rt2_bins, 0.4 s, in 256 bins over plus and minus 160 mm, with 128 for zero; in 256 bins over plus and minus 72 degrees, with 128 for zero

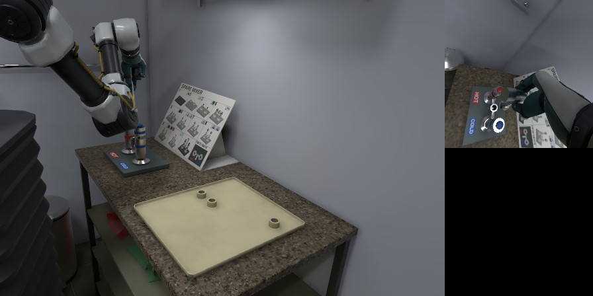R 516 -348 296, 0 0 -100, 99 -11 0, 9, tips 14 33 124, 25 56 126, 5 58 125, -10 43 56, -22 42 51. Base. Camera -669 -404 512, 91 -23 -36, -23 -97 5

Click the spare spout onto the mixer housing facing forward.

0 129 126 96 128 128 127 255 128 128 128 128 128 128 128 128 128 128 128 128 128 128 128 128 128 128
